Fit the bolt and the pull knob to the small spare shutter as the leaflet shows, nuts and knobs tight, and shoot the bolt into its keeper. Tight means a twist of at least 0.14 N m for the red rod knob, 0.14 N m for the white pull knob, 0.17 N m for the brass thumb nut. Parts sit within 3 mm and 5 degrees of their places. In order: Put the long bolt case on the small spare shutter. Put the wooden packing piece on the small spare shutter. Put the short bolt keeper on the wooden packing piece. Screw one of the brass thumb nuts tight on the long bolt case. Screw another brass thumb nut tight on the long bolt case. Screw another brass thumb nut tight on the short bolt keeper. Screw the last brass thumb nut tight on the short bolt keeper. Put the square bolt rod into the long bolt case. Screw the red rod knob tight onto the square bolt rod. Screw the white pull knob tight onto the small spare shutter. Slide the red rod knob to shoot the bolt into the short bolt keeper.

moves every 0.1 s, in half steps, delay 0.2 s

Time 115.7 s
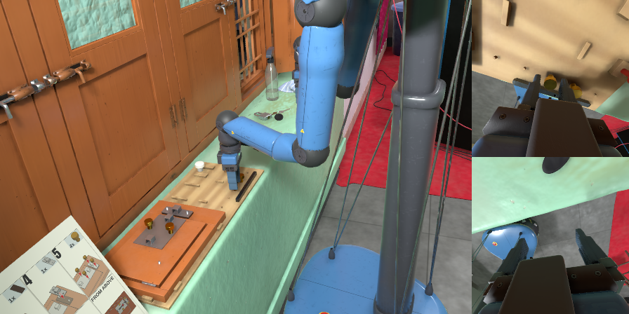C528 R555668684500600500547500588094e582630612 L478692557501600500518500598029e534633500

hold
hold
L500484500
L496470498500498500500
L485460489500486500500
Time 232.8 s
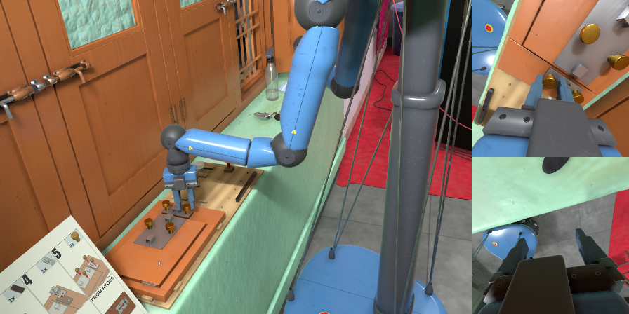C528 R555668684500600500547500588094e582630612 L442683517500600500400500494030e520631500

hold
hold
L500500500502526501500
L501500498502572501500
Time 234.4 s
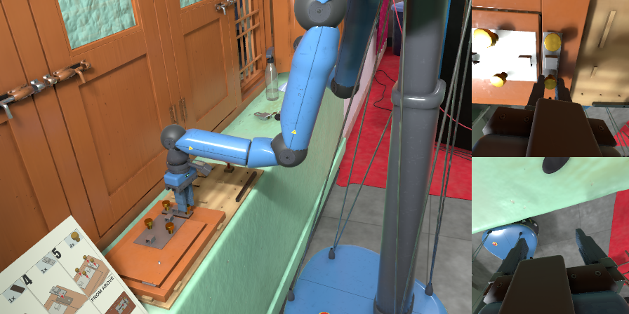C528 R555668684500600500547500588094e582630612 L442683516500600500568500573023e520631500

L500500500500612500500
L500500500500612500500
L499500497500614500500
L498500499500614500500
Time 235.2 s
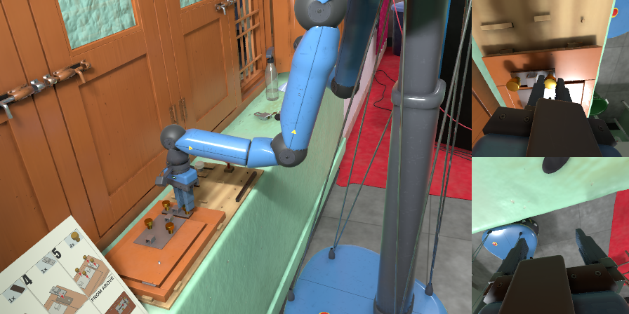C528 R555668684500600500547500588094e582630612 L442683516501600500563499422024e520631500

L498500499502518501500
hold
hold
L500500500499506502500
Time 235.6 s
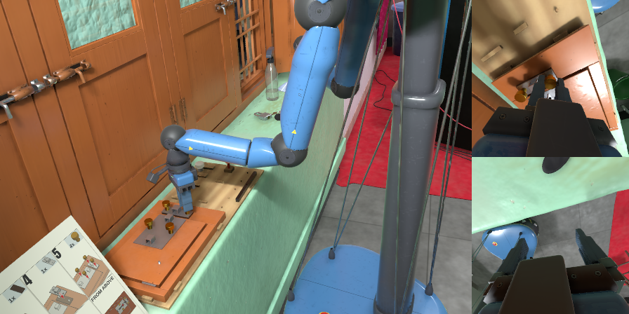C528 R555668684500600500547500588094e582630612 L442683516500600500544500410023e520631500

L499500502499512502500
L499500502500510500500
hold
hold
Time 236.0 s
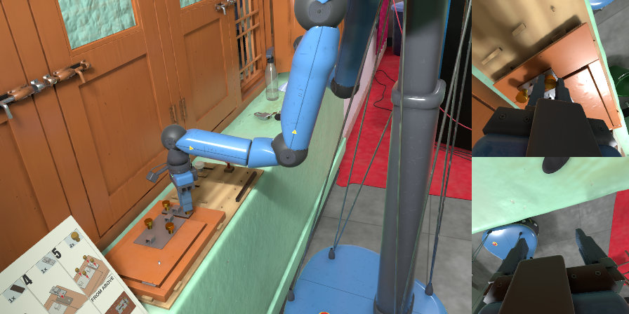C528 R555668684500600500547500588094e582630612 L442683516500600500539500408023e520631500

L500500500500508500500
L500500500500512500500
L500500500500510500500
hold
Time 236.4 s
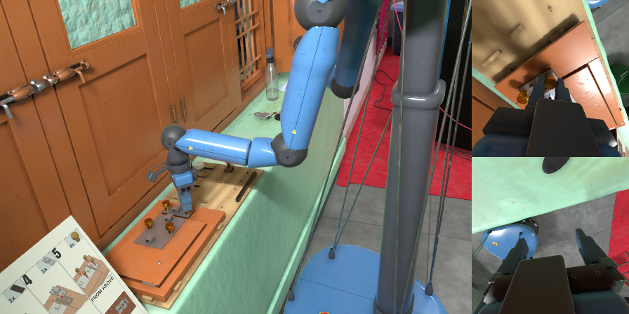C528 R555668684500600500547500588094e582630612 L442683516500600500535500406023e520631500

hold
L500500500500506500500
L500500500500512500500
L500500500500510500500
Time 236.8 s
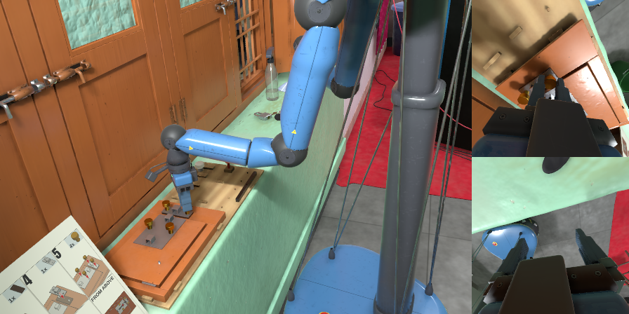C528 R555668684500600500547500588094e582630612 L442683516500600500532500405023e520631500

hold
hold
L500500500500502500515
L500500500500502500507
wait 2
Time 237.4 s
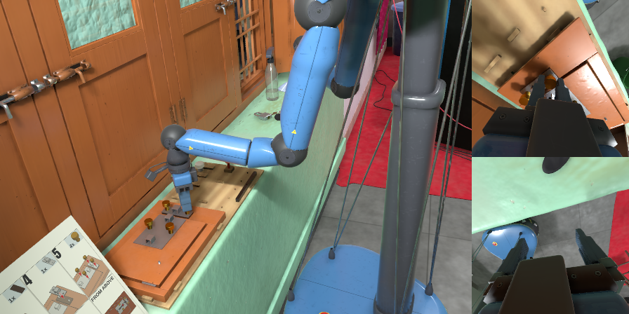C528 R555668684500600500547500588094e582630612 L442683516500600500528500404023e520631500

hold
hold
L500500500500474500500
L500498500500426500500
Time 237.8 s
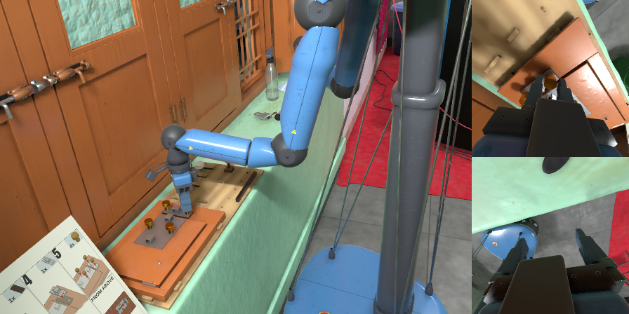C528 R555668684500600500547500588094e582630612 L442683516500600500527500404030e520631500

L500498500500394500500
L500498500500382500500
L500498500500382500500
L500498500500382500500
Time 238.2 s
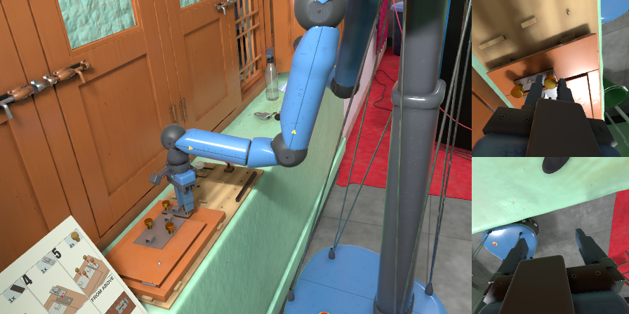C528 R555668684500600500547500588094e582630612 L442683516500600500576500435030e520631500

L500500500500382500500
L501500498500382500500
L503500499500382500500
L502500501500382500500
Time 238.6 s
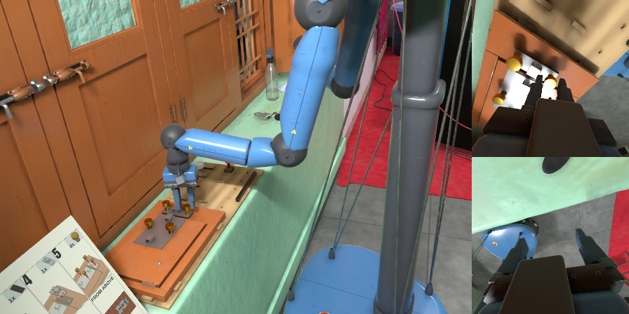C528 R555668684500600500547500588094e582630612 L442683516500600500598500520030e520631500

L499500502500382500500
L499500502500382500500
L500500500500382500500
L501500498500382500500
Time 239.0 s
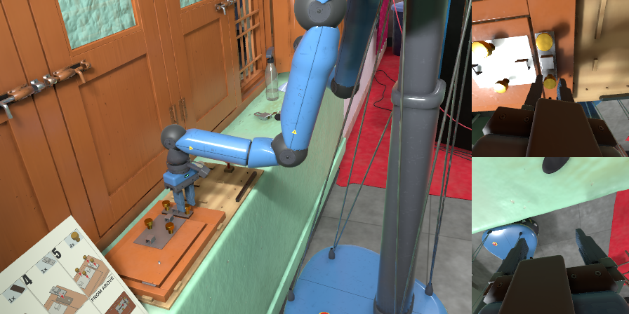C528 R555668684500600500547500588094e582630612 L442683517500600500545500589030e520631500

L500498500500382500500
L500498500500382500500
L500500500500382500500
L500500500500382500500
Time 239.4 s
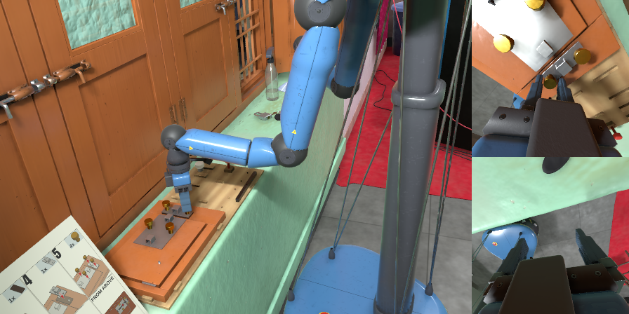C528 R555668684500600500547500588094e582630612 L442683517500600500459500591030e520631500

L500500500500382500500
L500500500500382500500
L500500500500410500470
L500500500500458500500
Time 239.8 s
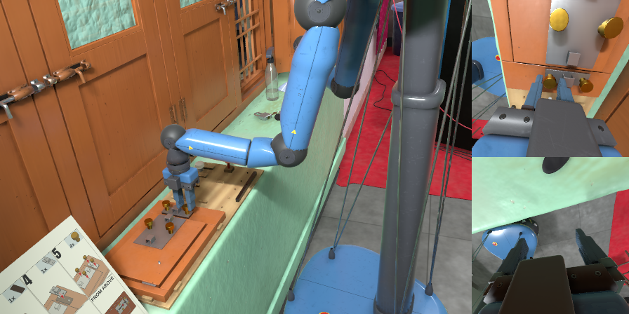C528 R555668684500600500547500588094e582630612 L442683517500600500403500524030e520631500

hold
hold
L500500500500500500500
hold
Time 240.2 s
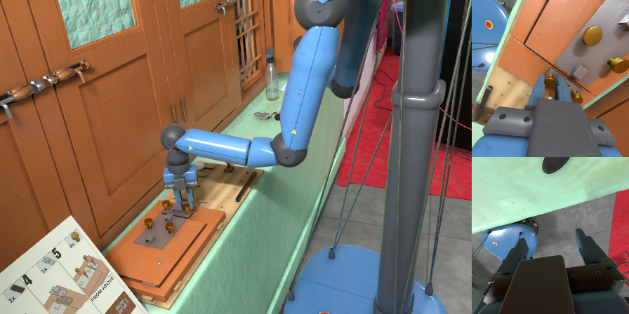C528 R555668684500600500547500588094e582630612 L442683517500600500400500494023e520631500

L500500500500526500500
L500500500500570500500
L498500499500602500500
L498500499500612500500
L498500499502614501500
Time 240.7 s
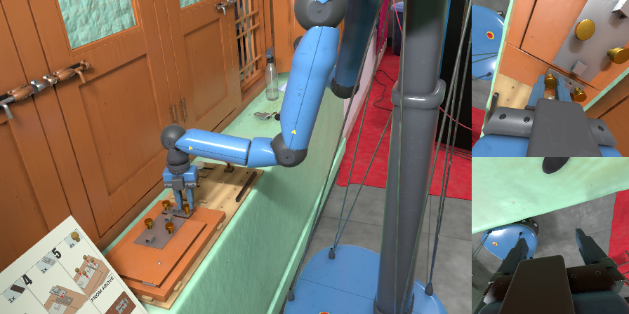C528 R555668684500600500547500588094e582630612 L442683517500600500404500528024e520631500

L498500499502614501500
L500500500500614500500
L499500502500614500500
L500500500500612500500
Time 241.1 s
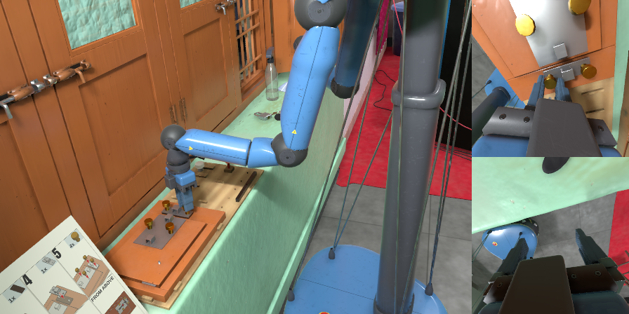C528 R555668684500600500547500588094e582630612 L442683516500600500459500591023e520631500

L500500500500612500500
L502500501500614500500
L502500501500614500500
L500502500500612500500
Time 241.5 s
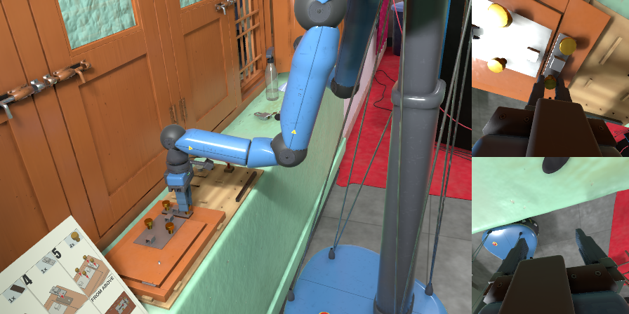C528 R555668684500600500547500588094e582630612 L442683517500600500541500591024e520631500

L500502500500612500500
L500502500500614500500
L500500500500614500500
L501500498500614500500
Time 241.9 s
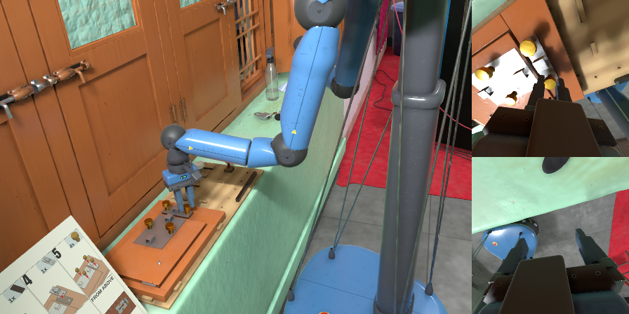C528 R555668684500600500547500588094e582630612 L442683517500600500596500529024e520631500

L500502500500614500500
L500502500500614500500
L500502500500612500500
L500502500500590500500
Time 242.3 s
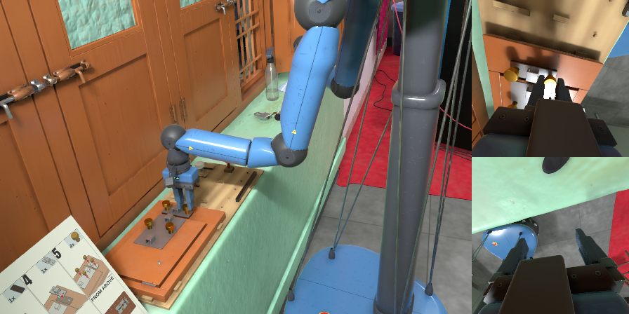C528 R555668684500600500547500588094e582630612 L442683517500600500584500446024e520631500

L500500500500548500500
L498500499502518501500
hold
hold
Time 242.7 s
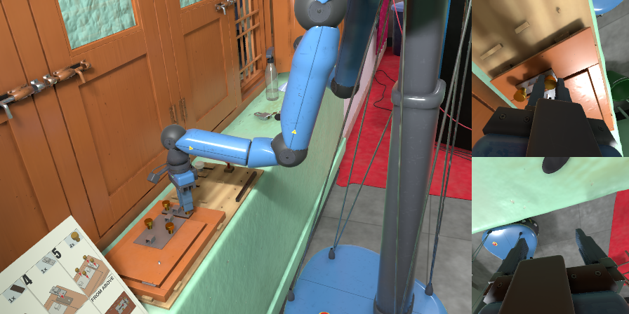C528 R555668684500600500547500588094e582630612 L442683516500600500545500411023e520631500

L500500500500506500500
L500500500500512500500
L500500500500510500500
hold
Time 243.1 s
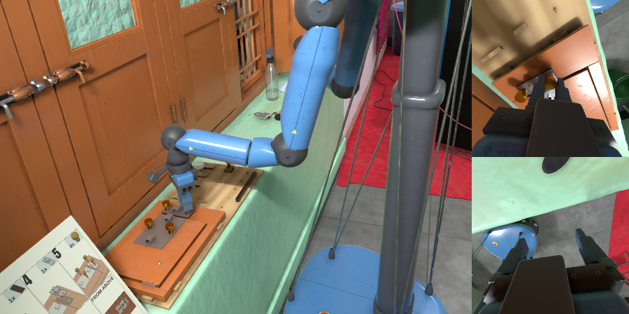C528 R555668684500600500547500588094e582630612 L442683516500600500542500409023e520631500

hold
L500500500500508500500
L500500500500514500500
hold
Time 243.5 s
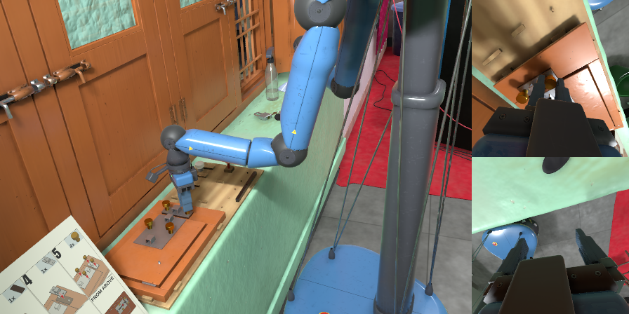C528 R555668684500600500547500588094e582630612 L442683516500600500539500408023e520631500

hold
L500500500500502500514
L500500500500502500507
hold
hold
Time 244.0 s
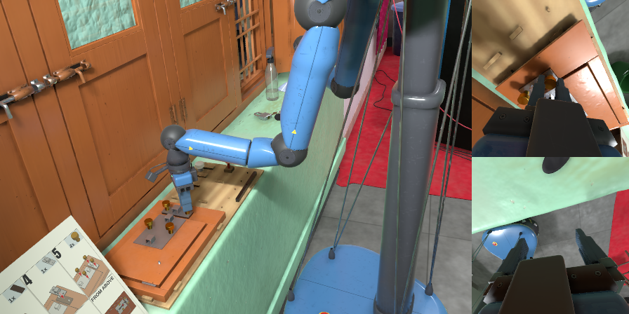C528 R555668684500600500547500588094e582630612 L442683516500600500533500406023e520631500

hold
hold
L500500500500492500500
L500498500500450500500
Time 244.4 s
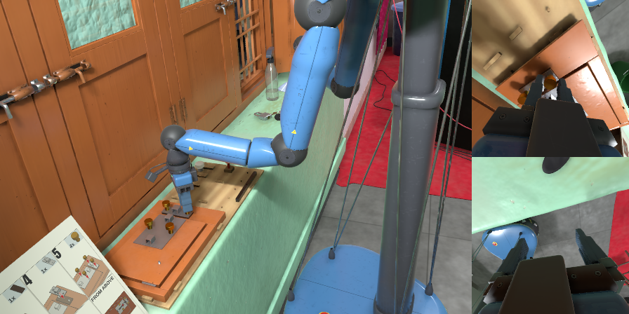C528 R555668684500600500547500588094e582630612 L442683516500600500533500406030e520631500

L500496500500408500500
L500498500500388500500
L500500500500384500500
L500500500500384500500
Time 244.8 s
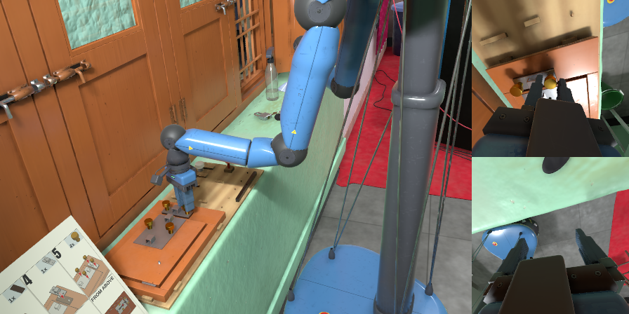C528 R555668684500600500547500588094e582630612 L442683517500600500580500440030e520631500

L500500500500384500500
L500500500498384499500
L500500500498384499500
L500500500500384500500
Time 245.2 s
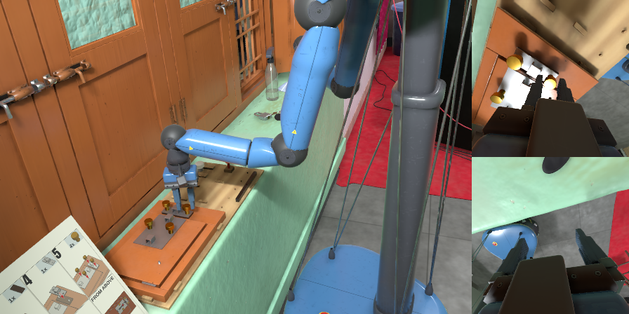C528 R555668684500600500547500588094e582630612 L442683517500600500597500524030e520631500

L500500500500382500500
L501498498500382500500
L501498498500384500500
L502500501500384500500
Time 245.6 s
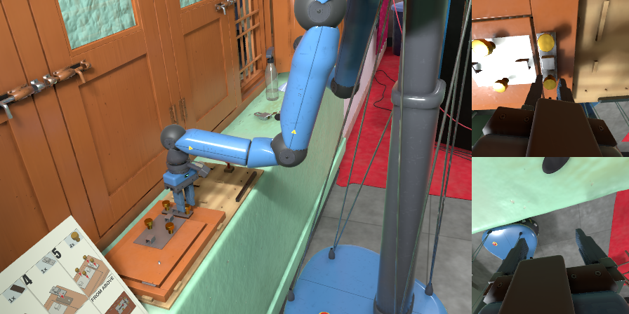C528 R555668684500600500547500588094e582630612 L442683517500600500543500590030e520631500

L502500501500384500500
L500500500500384500500
L498500499500384500500
L497498501500384500500
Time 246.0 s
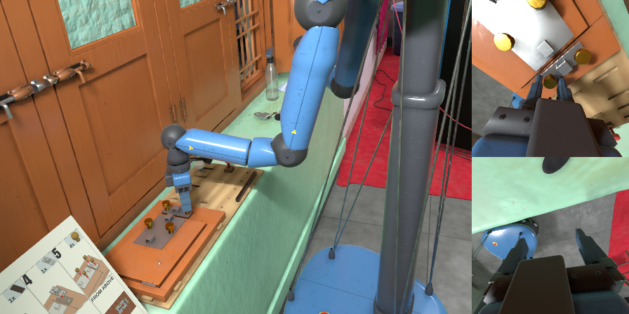C528 R555668684500600500547500588094e582630612 L442683517500600500457500590030e520631500

L499498502500384500500
L502500501500384500500
L503502499499392502470
L501500498499432502500
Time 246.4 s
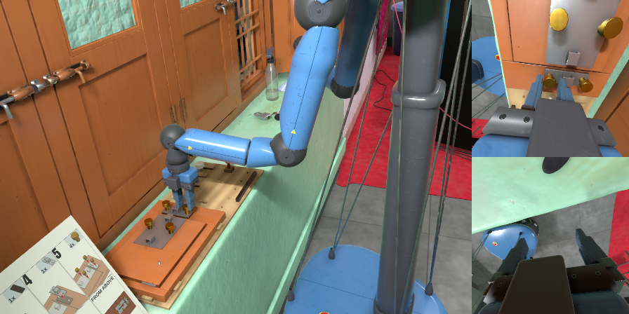C528 R555668684500600500547500588094e582630612 L442683517501600500403501524030e520631500

L500500500
hold
L500500500500508500500
L500500500500548500500
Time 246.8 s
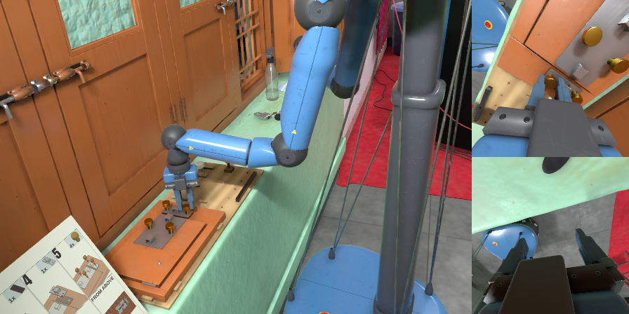C528 R555668684500600500547500588094e582630612 L442683517500600500400500494023e520631500

L498500499500590500500
L498500499500610500500
L498500499500612500500
L498500499500612500500
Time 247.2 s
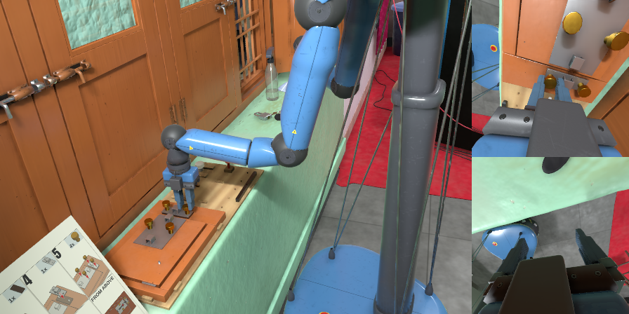C528 R555668684500600500547500588094e582630612 L442683517500600500413500548023e520631500

L500500500500614500500
L499500502500614500500
L502500501500614500500
L500502500500614500500
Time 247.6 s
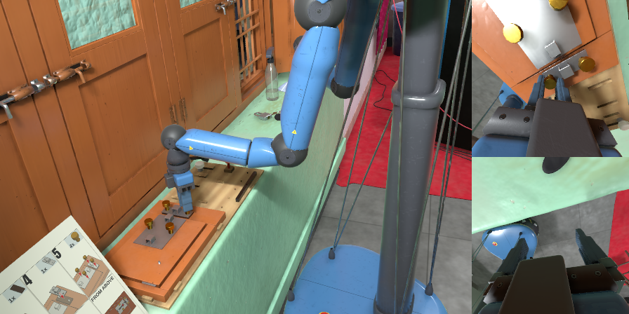C528 R555668684500600500547500588094e582630612 L442683516500600500479500598024e520631500

L499502502500612500500
L500502500500612500500
L500502500501614498500
L500500500500614500500
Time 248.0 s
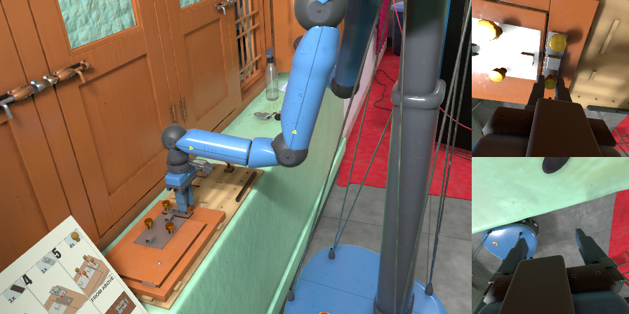C528 R555668684500600500547500588094e582630612 L442683516500600500560500580024e520631500

L500500500500614500500
L501500498500614500500
L501500498500612500500
L500500500499612502500
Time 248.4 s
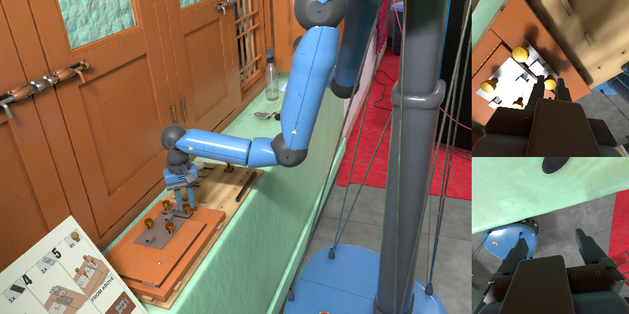C528 R555668684500600500547500588094e582630612 L442683517500600500600500507023e520631500

L499500502500614500500
L500500500500614500500
L498500499500606500500
L498500499500570500500
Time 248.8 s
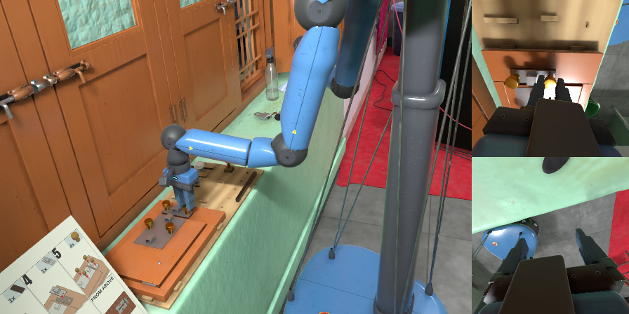C528 R555668684500600500547500588094e582630612 L442683516500600500571500430023e520631500

L499500502500530500500
L499500502502510501500
hold
hold
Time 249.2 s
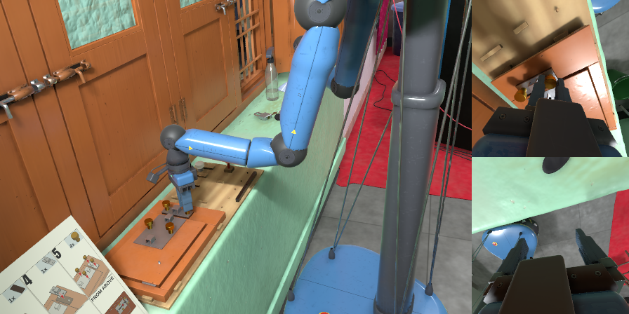C528 R555668684500600500547500588094e582630612 L442683516501600500545500411023e520631500

L499500502499506502500
L499500502499512502500
L499500502500510500500
hold
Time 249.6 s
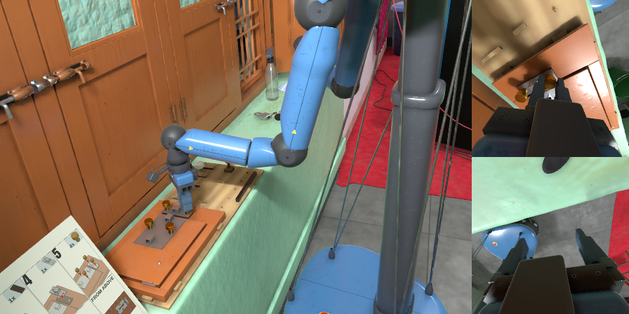C528 R555668684500600500547500588094e582630612 L442683516500600500541500409023e520631500

hold
L499500502502508501500
L499500502502512501500
L499500502500508500500
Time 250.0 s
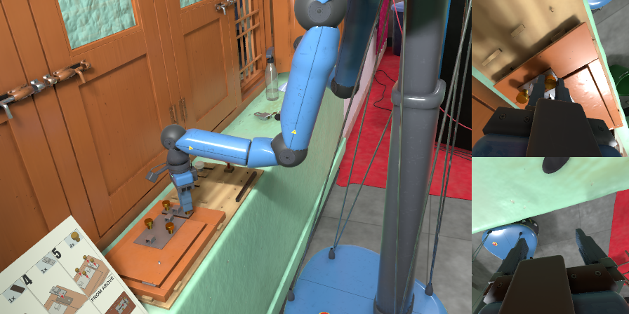C528 R555668684500600500547500588094e582630612 L442683516500600500537500407023e520631500

L499500502500504500500
hold
hold
L497500501500500500514
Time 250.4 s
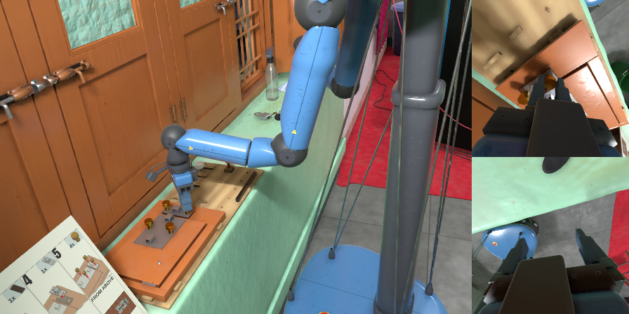C528 R555668684500600500547500588094e582630612 L442683516501600500533500406023e520631500

L497500501500500500507
hold
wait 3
L502500501500474500500
L502498501500426500500
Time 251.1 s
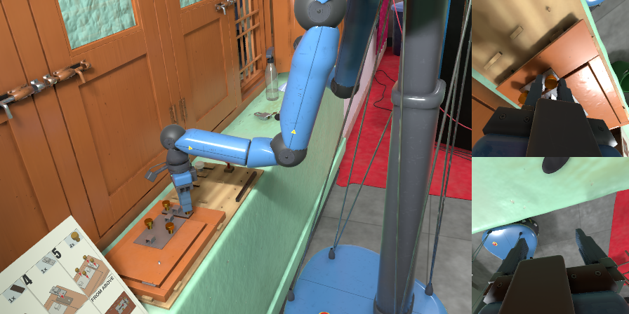C528 R555668684500600500547500588094e582630612 L442683517500600500533500406030e520631500

L503498499500394500500
L501498498500386500500
L500500500500384500500
L498500499500384500500
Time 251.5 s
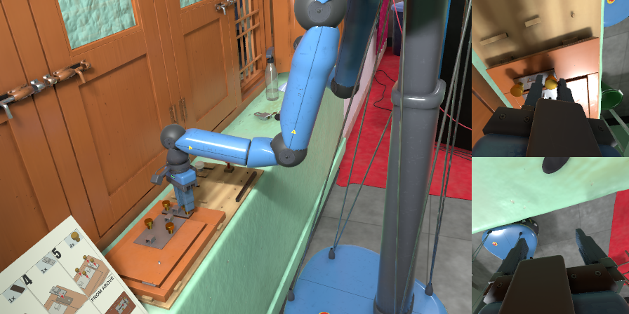C528 R555668684500600500547500588094e582630612 L442683517500600500580500440030e520631500

L500500500500384500500
L500498500500384500500
L500498500500384500500
L500500500500384500500
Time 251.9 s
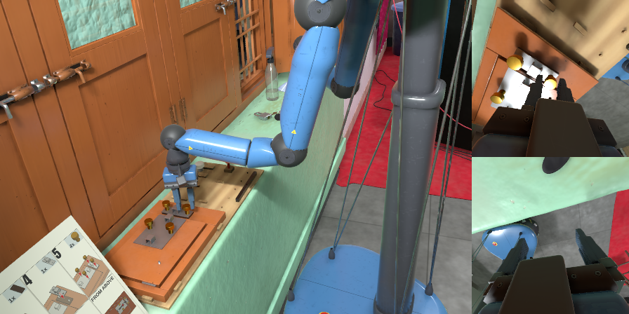C528 R555668684500600500547500588094e582630612 L442683517500600500597500524030e520631500

L500500500500384500500
L501500498500384500500
L501500498500384500500
L500500500500384500500
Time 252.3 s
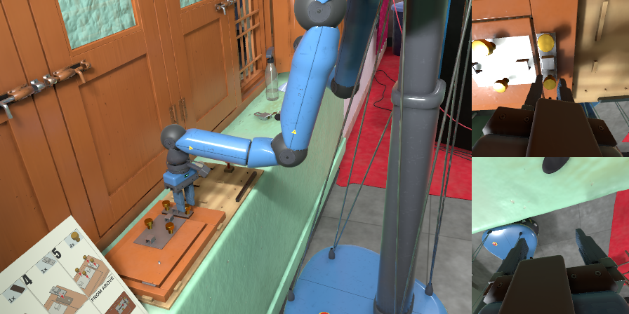C528 R555668684500600500547500588094e582630612 L442683517500600500543500590030e520631500

L500500500500384500500
L500500500500384500500
L500500500500384500500
L500498500500382500500
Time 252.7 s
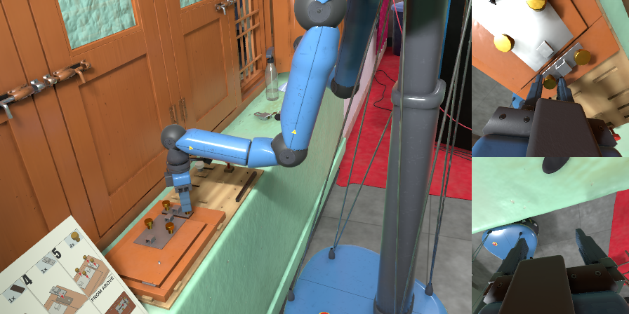C528 R555668684500600500547500588094e582630612 L442683517500600500458500591030e520631500

L501500498500384500500
L501502498500384500500
L500502500500410500470
L500500500502458501500
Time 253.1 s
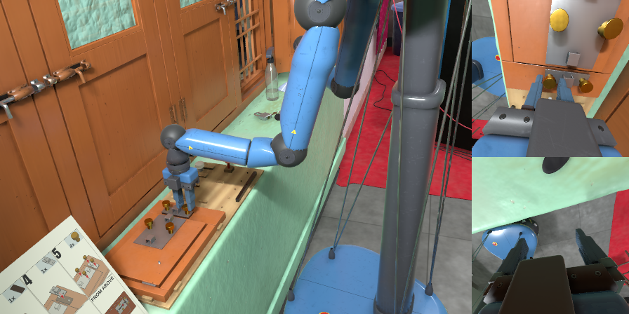C528 R555668684500600500547500588094e582630612 L442683516500600500403500524030e520631500

L500500500502490501500
hold
hold
hold
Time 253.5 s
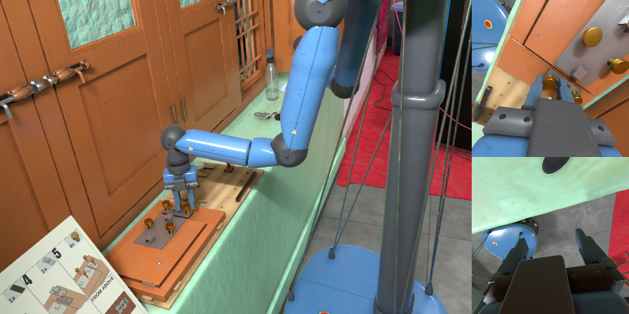C528 R555668684500600500547500588094e582630612 L442683516500600500400500494026e520631499

L500498500499526502500
L499498502499570502500
L499498502500602500500
L498498499500612500500
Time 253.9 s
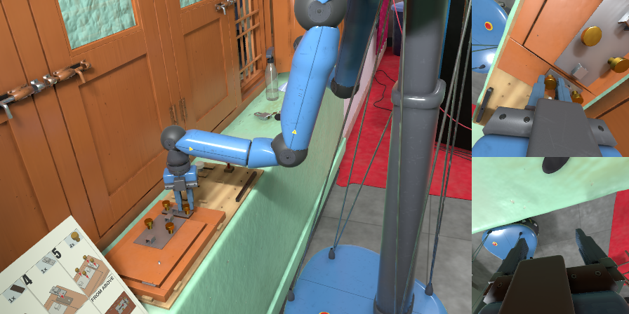C528 R555668684500600500547500588094e582630612 L442683516500600500400500509024e520631500

L498500499500614500500
L497500501500614500500
L497500501500614500500
L497500501500614500500
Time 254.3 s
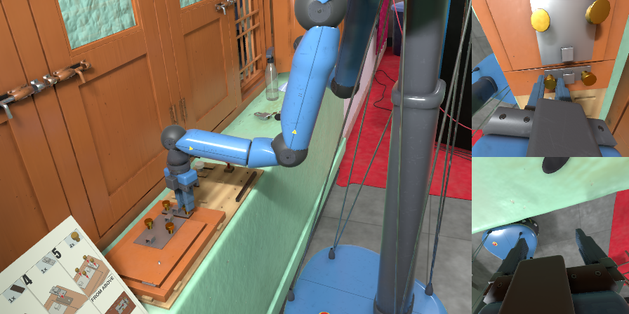C528 R555668684500600500547500588094e582630612 L442683516500600500440500580024e520631500

L500500500500612500500
L502500501500612500500
L502500501500614500500
L500500500500614500500
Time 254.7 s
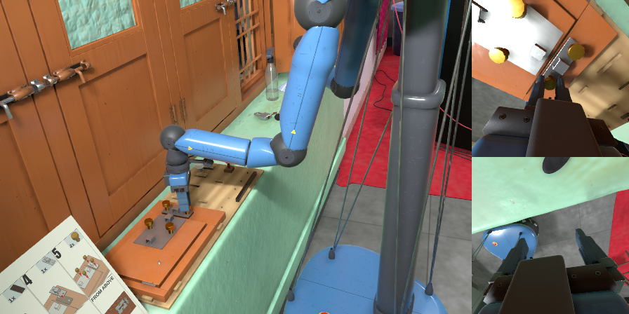C528 R555668684500600500547500588094e582630612 L442683517500600500521500598023e520631500

L500500500500614500500
L501500498500614500500
L501500498500612500500
L500500500500612500500
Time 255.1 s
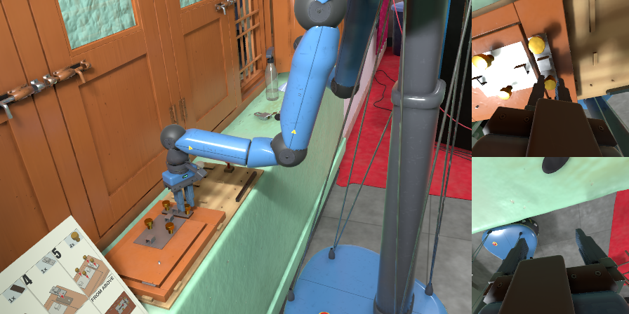C528 R555668684500600500547500588094e582630612 L442683517500600500588500548024e520631500

L500500500500614500500
L498502499500614500500
L498502499500614500500
L498502499501614503500
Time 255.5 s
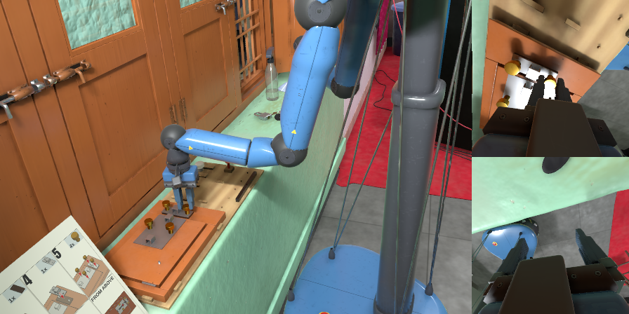C528 R555668684500600500547500588094e582630612 L442683517501600500594499465024e520631500

L500502500502590501500
L499502502500548500500
L500500500500518500500
hold
